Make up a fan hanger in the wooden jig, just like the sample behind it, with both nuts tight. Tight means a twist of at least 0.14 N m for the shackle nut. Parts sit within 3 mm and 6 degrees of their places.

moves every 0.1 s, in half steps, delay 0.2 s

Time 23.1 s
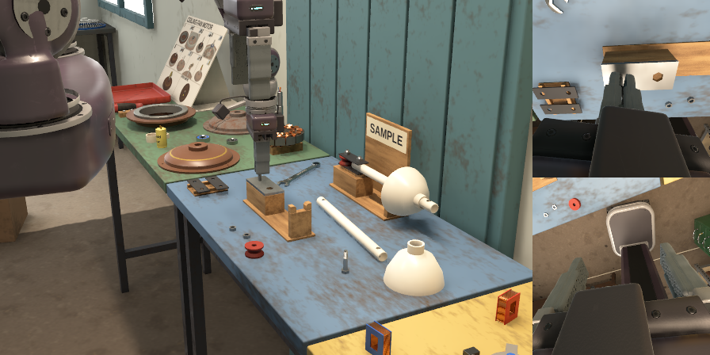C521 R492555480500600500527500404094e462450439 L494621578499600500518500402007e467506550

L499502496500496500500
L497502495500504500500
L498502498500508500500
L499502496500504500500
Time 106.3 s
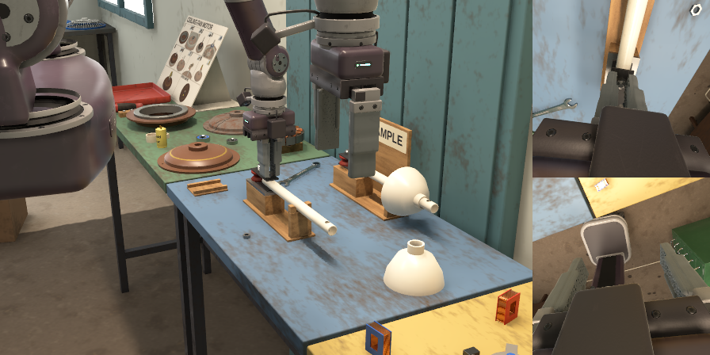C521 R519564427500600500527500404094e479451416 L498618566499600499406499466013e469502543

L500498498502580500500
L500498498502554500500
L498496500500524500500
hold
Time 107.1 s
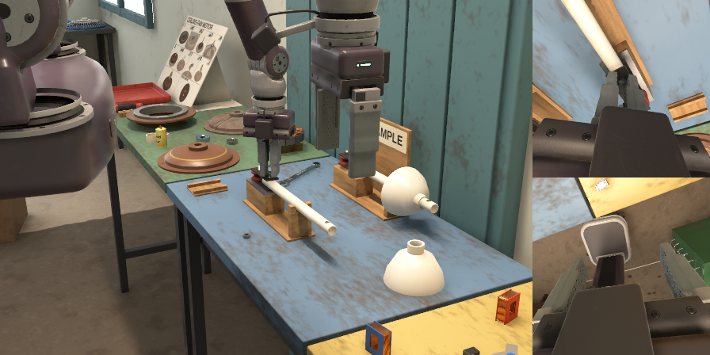C521 R519564427500600500527500404094e479451416 L498618566499600500404499528013e469502542

hold
L498498500500482500500
L498498500500436500500
L498498498500396500500
L498498498500380500500
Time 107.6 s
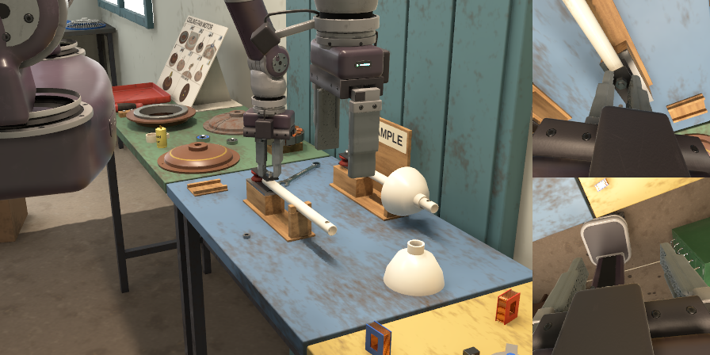C521 R519564427500600500527500404094e479451416 L498618566499600499403499523021e470502543

L498498498500378500500
L498498498500378500500
L498498498500380500500
L498498498500380500500
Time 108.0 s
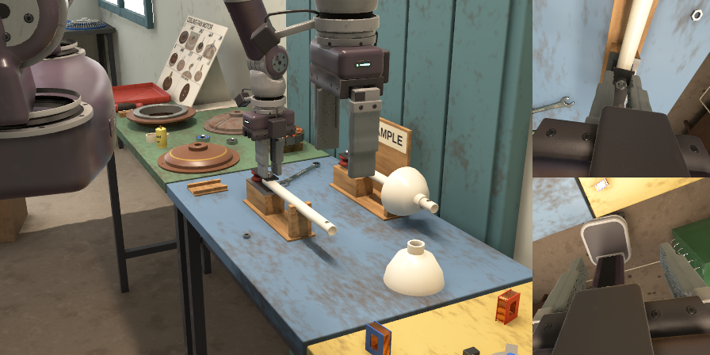C521 R519564427500600500527500404094e479451416 L498618566500600499417499444021e469502543

L498498498500376500500
L498496498500376500500
L498496498500378500500
L498498498500380500500
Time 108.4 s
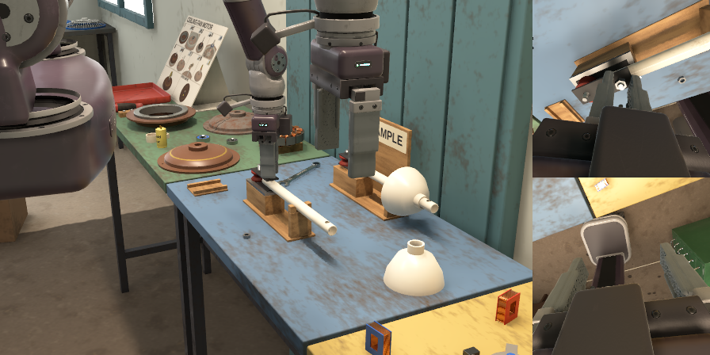C521 R519564427500600500527500404094e479451416 L498618566501600499492499400021e469502543

L498498500500380500500
L500498500500378500500
L500498500500394500500
L498498500500442500500
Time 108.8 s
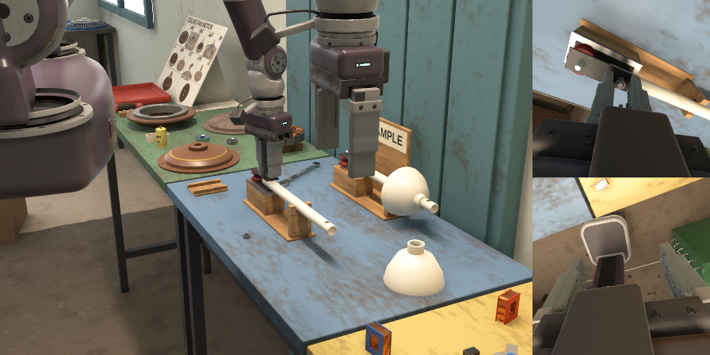C521 R519564427500600500527500404094e479451416 L498618566501600500572499430021e469501543

hold
hold
L498498498
hold
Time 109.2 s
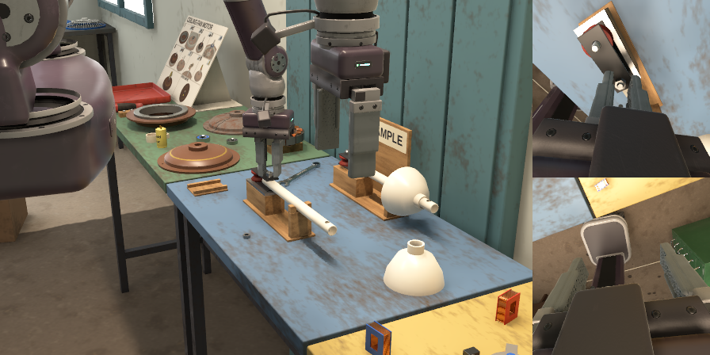C521 R519564427500600500527500404094e479451416 L498618566500600500596500473021e469501543

hold
L498498498500500500497
L498498498500500500497
L498498498500500498497
hold
